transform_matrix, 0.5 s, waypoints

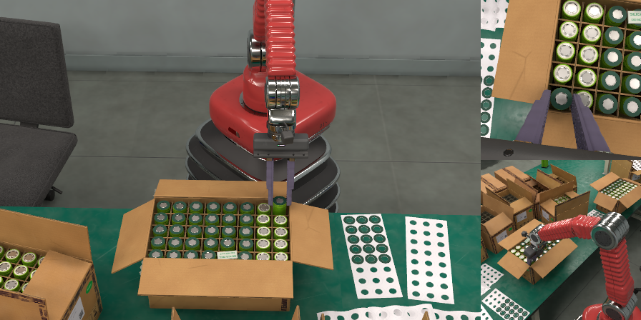R 429 -369 946, 24 -22 -95, -71 -70 -1, 33. Camera 1267 -1289 2176, -54 51 -66, 69 73 0
matrix: 0.663 -0.711 0.236 0.429 -0.676 -0.703 -0.221 -0.369 0.323 -0.013 -0.946 0.946; gripper: 0.033

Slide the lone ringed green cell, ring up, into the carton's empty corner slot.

matrix: 0.661 -0.710 0.240 0.429 -0.675 -0.704 -0.222 -0.369 0.327 -0.015 -0.945 0.946; gripper: 0.048
